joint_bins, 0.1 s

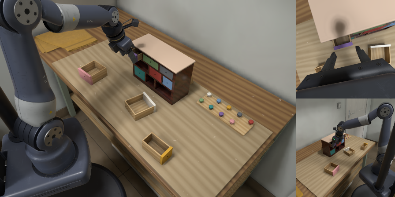R joints -39 16 95 -9 49 22, 429 270 175, 34 14 -93, 37 -93 0, 64. Torso joints 398. Base. Camera 225 -510 747, 25 65 -72, 94 -35 1

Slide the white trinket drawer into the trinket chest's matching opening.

127 128 129 126 127 131 149 128 128 128 128
